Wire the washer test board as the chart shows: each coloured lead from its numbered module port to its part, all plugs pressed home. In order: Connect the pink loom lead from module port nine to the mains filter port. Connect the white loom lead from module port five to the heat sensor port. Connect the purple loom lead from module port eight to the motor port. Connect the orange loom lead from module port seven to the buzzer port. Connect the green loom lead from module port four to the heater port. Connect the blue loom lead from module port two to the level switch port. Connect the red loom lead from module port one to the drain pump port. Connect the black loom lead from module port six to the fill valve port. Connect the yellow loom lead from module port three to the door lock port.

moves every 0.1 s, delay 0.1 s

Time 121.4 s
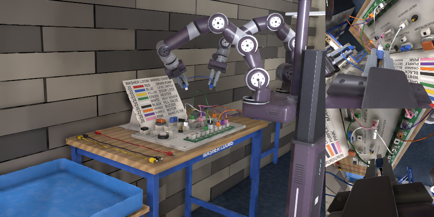C512 R562558705470593480591521464017e643475719 L524556682544580541410542515017e561481652

R473494438482510501500 L468507468511514518500
R473494438482510502500 L472515470510515517500
R475499438483510502500 L477525475510517514500
R477508441483510501500 L482534481510519511500
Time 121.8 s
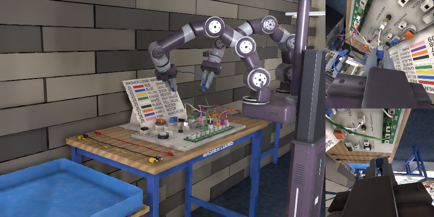C512 R551557682465587465584513448017e635478714 L512560671535582546409518537017e556484647

R481524451483509501500 L489541488510521509500
R485539464483509502500 L496545495510520507500
R492551480489506502500 L500547499506513504500
R499557491 L502547502
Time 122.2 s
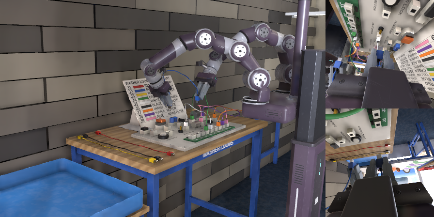C512 R542574663459577451576499435017e623492707 L507581666541578547424501564017e543501643

R503556495 L502544502
R503551497 L501540501
R503542500 L500532501
R503532502 L501523501
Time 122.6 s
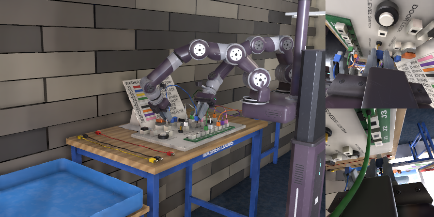C512 R543596661459576451576499435017e618507705 L507598667541578547424501565017e538511643

R503517502 L502512501
hold
hold
L502499500
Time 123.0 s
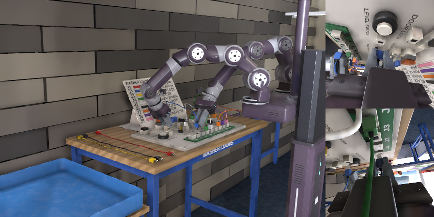C512 R543601662458576451576500435017e618511705 L507601667540579547424500565017e538513643

hold
hold
R502500501 L502498501
R502500502 L503498502
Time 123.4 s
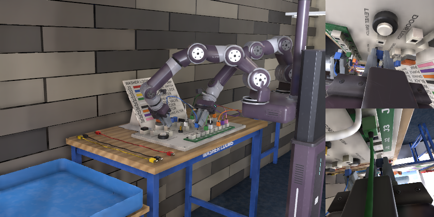C512 R543601662458576451576500435017e618511705 L507602667540579547424500565017e538513643

hold
hold
hold
R502499500
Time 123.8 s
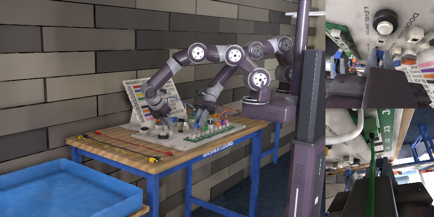C512 R543601662458576451576500435017e618511705 L508601668540579547424500565017e538512644

hold
hold
L501500500
R502503500 L501503500501500500500
